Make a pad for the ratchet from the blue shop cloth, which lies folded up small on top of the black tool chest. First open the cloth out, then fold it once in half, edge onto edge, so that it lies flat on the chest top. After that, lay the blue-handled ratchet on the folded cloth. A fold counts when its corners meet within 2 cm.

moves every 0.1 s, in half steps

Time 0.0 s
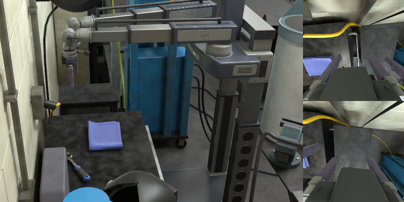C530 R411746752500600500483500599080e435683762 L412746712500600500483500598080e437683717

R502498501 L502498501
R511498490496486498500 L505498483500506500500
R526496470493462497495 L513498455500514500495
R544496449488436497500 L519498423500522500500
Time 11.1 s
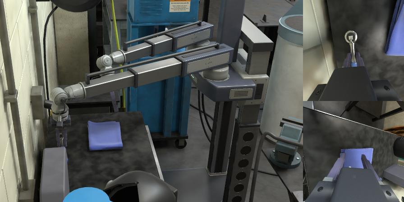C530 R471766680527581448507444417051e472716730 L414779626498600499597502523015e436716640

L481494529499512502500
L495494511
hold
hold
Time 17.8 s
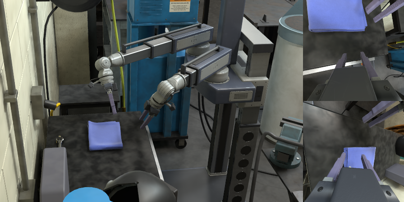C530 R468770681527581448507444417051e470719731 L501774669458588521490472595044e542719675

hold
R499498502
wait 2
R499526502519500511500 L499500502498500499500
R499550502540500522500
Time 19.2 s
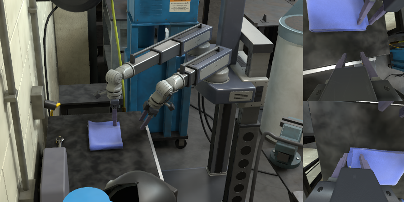C530 R468782680500600500515500401034e483719700 L500775668460590520489474596044e541719676

R502498490 L501498503
R502498490500500500488
R503498488
R503498488498500499493
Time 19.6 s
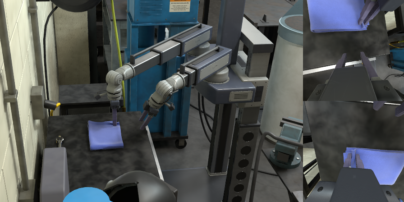C530 R468782677500600500515500401013e483719698 L500775668460590520489474596044e541719676

R501498492498500499493
hold
hold
hold
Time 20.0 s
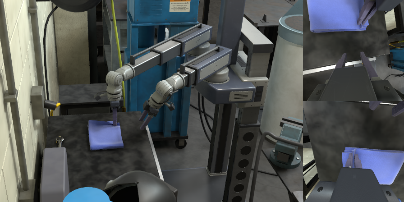C530 R469782676500600500515500401005e483719697 L500775668460590520489474596044e541719676

R500498504500500500490
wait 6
L499498502
hold
hold
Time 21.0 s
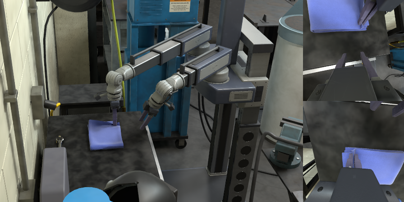C530 R469782676500600500515500401004e483719697 L500775668460590520489474596044e541719676

R499496497486506492500 L498496504
R495492491470512483500 L498496504499500502500
R490482487457522473500 L501494503501500503500
R488468484454528466500 L501494503501500503500
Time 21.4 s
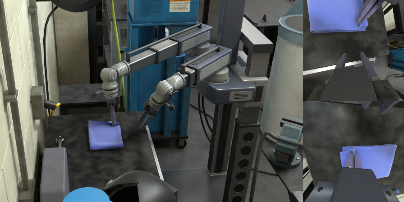C530 R467780674513597478502478403004e477719705 L500775668459589520489473596044e541719676

R482458481455532463500
R478452481461536463500 L498496504501500503500
R475456482473536466500 L496496505502500501500
R470460483481538468500 L490496507503502499500
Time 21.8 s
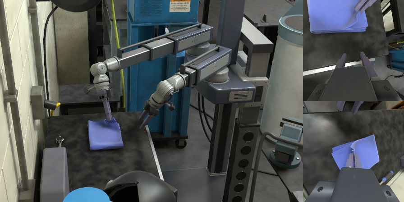C530 R463772670526583452471459414004e466719717 L500775669458588521490472596044e542719676

R467464481489542465500 L473496512503502499500
R462468481495544463500 L450496519503502497500
R457470479498544460500 L427498527504500495500
R453472477501548457500 L409498534506502496500
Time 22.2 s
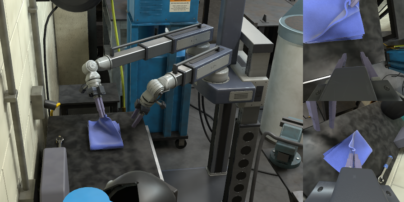C530 R455765665530574440436469429004e456719719 L488775673461589524490470595044e532719676

R453480477506548457500 L398500538506502496500
R455484478510546458500 L395500539507502494500
R462488483511538465500 L413500534504502495500
R470492489509528474500 L436498526503502497500
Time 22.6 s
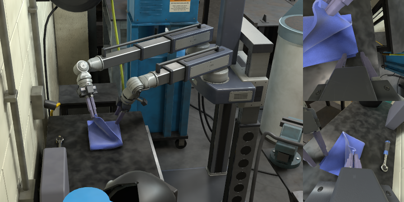C530 R446763661531570436413494451004e446719717 L469775680465589528490467594044e512719678

R485494494506516485500 L464496517503500499500
hold
hold
hold
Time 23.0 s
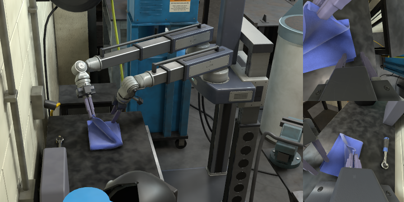C530 R444763660531570435411499455004e444719716 L466775681465589529490466593044e508719678

R501498503
hold
hold
L502498501
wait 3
R501498503 L501500503
R501502503e499506502 L501504503e500506500
R501506503e497510501 L501506503e500510500
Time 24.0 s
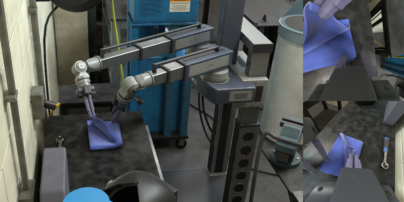C530 R445763660531570436411499455004e444719716 L466775681465589529490466593044e508719678

hold
hold
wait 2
R499496502
R499494502 L502496501
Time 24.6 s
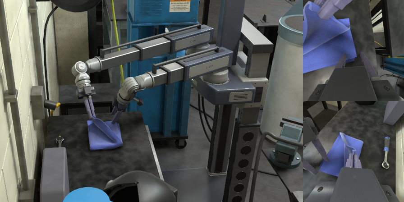C530 R444764660531570436411499455004e444720716 L466776681465589529490466593044e508720678

hold
L501496503
hold
hold
hold
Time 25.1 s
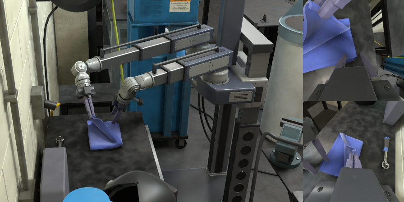C530 R444764660531570435411499455004e444720716 L466776681465589529490466593044e508720678

L494514508489500486500
L488526512477500472500
L487528514471500466500
L494522508471498466500
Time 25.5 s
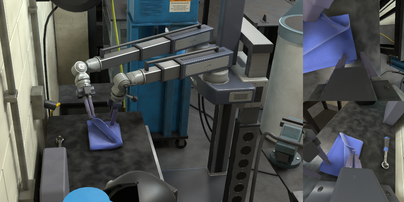C530 R444764660531570435411499455004e444720716 L464781683482597515485482597044e499720685

L498514504471500466500
L502506501472500468492
L503500497483500479500
L503498493493500490484
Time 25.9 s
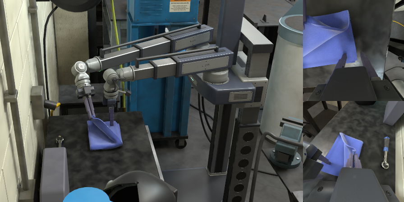C530 R444764660531570435411499455004e444720716 L464783682500600500483500599044e487720693

L504498491
L503498493500500500480
L503498493
L501498492499500502490
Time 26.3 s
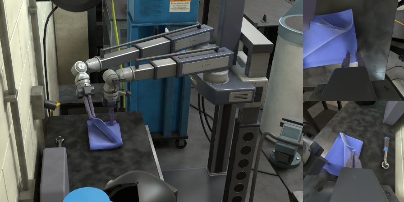C530 R444764660531570435411499455004e444720717 L464783680500600500483500599017e487720692

L502498490
L502498490500500500493
L502498495500500500494
hold
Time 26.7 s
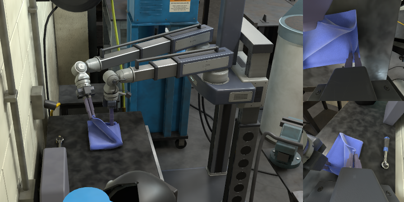C530 R444764660531570435411499455004e444720717 L465783678500600500483500599006e487720690

hold
hold
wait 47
R501492503 L502492501
R501480503e500482500 L502480501e499482497
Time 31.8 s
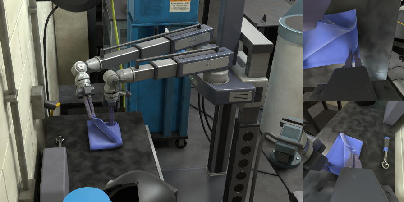C530 R444764660531570435411499455004e444720716 L465782678500600500483500599006e487720690

R501462503e500466500 L501462503e498466499
R501446503e499456502 L501448503e498456499
R501440503e498452504 L501440503e498452499
R501440503e498454504 L499440502e498454499
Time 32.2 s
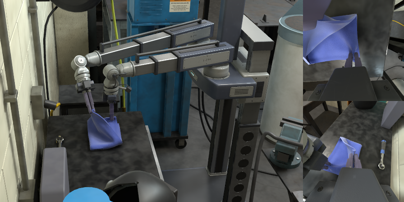C530 R444755660532569435411499455004e444711717 L465774678500600500483500599006e487711690

R502448501e500454500 L499444502e498454499
R502460501e502458496 L501456503e498458499
hold
hold
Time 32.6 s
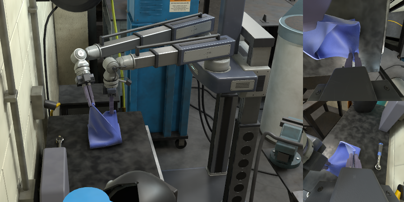C530 R444747660531570436411498455004e444703716 L465766678500600500483500599006e487703690

hold
hold
hold
hold
R500496500505512489500 L506496496487500499500
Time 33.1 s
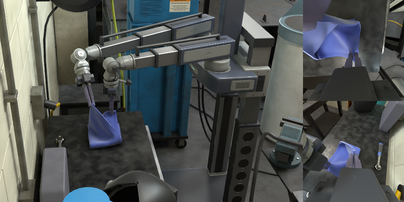C530 R444748660531570436411499455004e444704716 L465766678500600500483500599006e487704690

R498496495510526478500 L513494490472500499500
R499496488514538467500 L520486485460500502500
R498494484517546462500 L527476479452500505500
R497494481516548459500 L531466474449500506500
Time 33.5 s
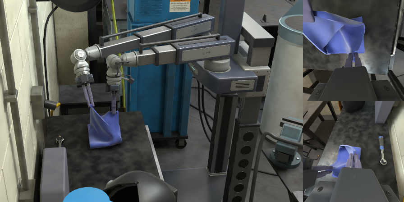C530 R444747658530569435405521478004e444704715 L468764675499597475483525595006e492704700

R496492479516550459500 L534456471449500511500
R495490476514550458500 L539450467450502513500
R496488474511550459500 L541444466452502514500
R495488472510550458500 L542438464453502512500
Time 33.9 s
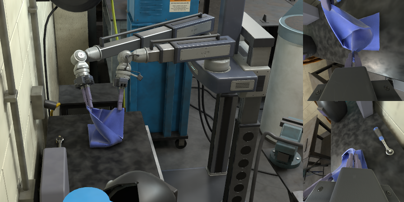C530 R443746652527567431414549514004e445704712 L476755668491582444480554582006e505704712

R495486472508548458500 L542434464455500508500
R493480471504546456500 L547432462456498500500
R491472470499546454500 L552430462458496497490
R489456467489546449500 L562428458458492490500
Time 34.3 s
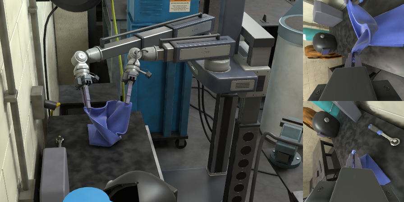C530 R441743646523562425442571541004e446704709 L485742660490561422479576562006e515704717

R487436464479546447500 L571426453460490487500
R489420460471542446500 L570426446461490485500
R493410456465536450500 L562424440463488484500
R498408449462528457500 L543418432460488482500
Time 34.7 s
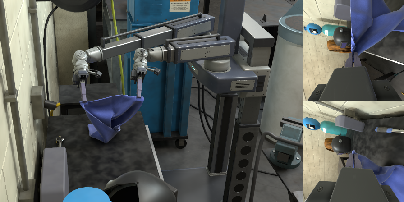C530 R439729637518540410485592537004e447704710 L499728649501539408484591538004e521704715

R503408444462524468500 L525412428460488482500
R507406435460522476500 L517406422458490486500
R511404424459522480500 L517402418457494490500
R514400414455522487500 L518398414455498493500
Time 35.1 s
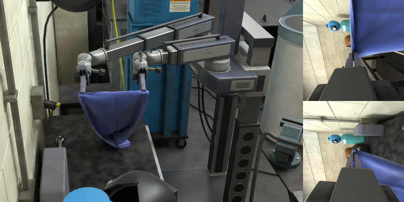C530 R440711624508512401508599512004e453704703 L503711632510511401492599510004e519704705

R517396407453522492500 L517396411454500495500
R518396405452520499500 L517396411454500495500
R518398405455520504500 L516402413456500496500
R517416422462518507500 L514420429464500497500
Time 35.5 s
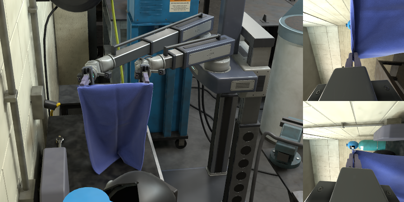C530 R443692604495481402511597480004e463704685 L506692614510480402495598480004e520704690

R515434441470514509500 L510438448473500497500
R508460471 L506462476483500499500
R503482493 L502482496
R503492503497500501500
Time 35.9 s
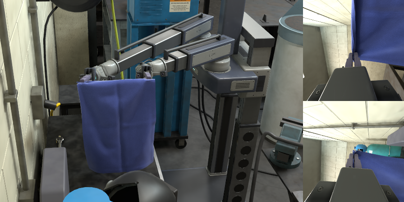C530 R445684596490468406506594467004e467704676 L507684606510468406496594467004e521704682

hold
hold
L502496501
hold
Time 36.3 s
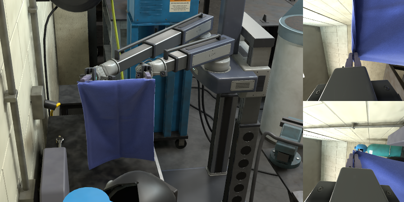C530 R445684596490468406506594467004e467704675 L507684606510468406496594467004e521704681

R501494503
hold
hold
hold
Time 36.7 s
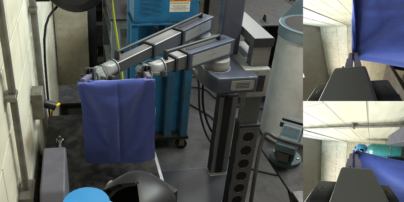C530 R446684596490468406505594467004e467704675 L507684606510468406496594467004e521704681

hold
hold
hold
hold
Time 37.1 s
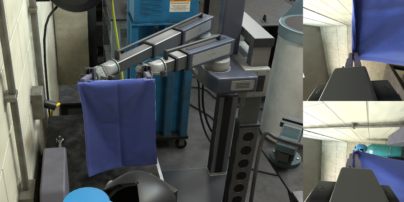C530 R446684596490468406505594467004e467704675 L507684606510468406496594467004e521704681

hold
hold
hold
hold
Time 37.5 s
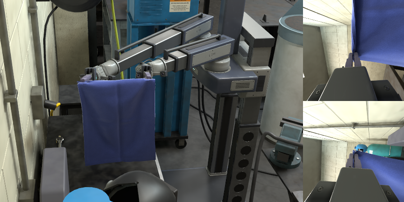C530 R446684596490468406505594467004e467704675 L507684606510468406496594467004e521704681

hold
hold
hold
hold
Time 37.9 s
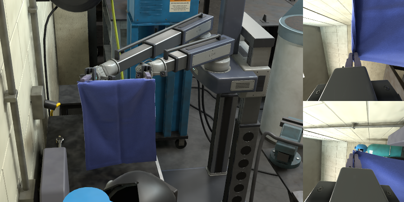C530 R445684596490468406505594467004e467704675 L507684606510468406496594467004e521704681

hold
hold
hold
hold
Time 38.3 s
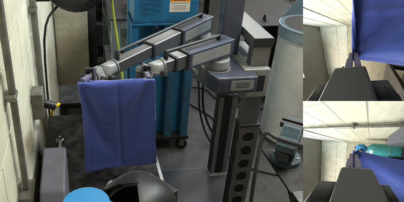C530 R445684596490468406505594467004e467704675 L507684606510468406496594467004e521704681

hold
hold
hold
hold
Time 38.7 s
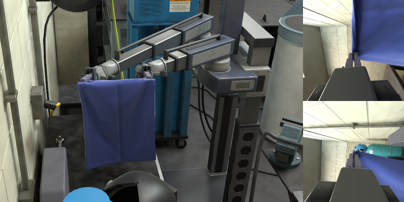C530 R446684596490468406505594467004e467704675 L507684606510468406496594467004e521704681

hold
hold
hold
hold
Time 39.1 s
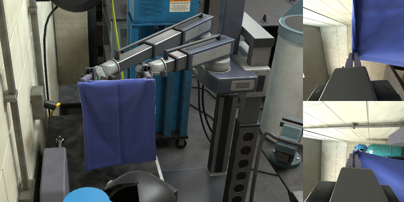C530 R445684596490468406505594467004e467704675 L507684606510468406496594467004e521704681

hold
hold
hold
hold
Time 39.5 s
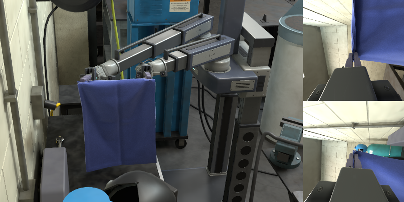C530 R446684596490468406505594467004e467704675 L507684606510468406496594467004e521704681

hold
hold
hold
hold
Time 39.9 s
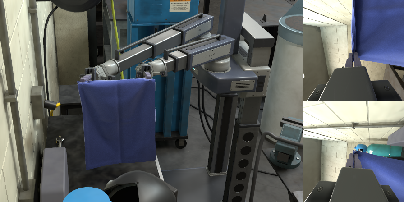C530 R445684596490468406505594467004e467704675 L507684606510468406496594467004e521704681

hold
hold
hold
hold
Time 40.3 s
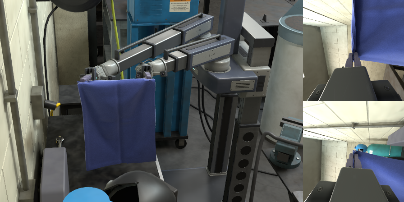C530 R446684596490468406505594467004e467704675 L507684606510468406496594467004e521704681

hold
hold
hold
hold
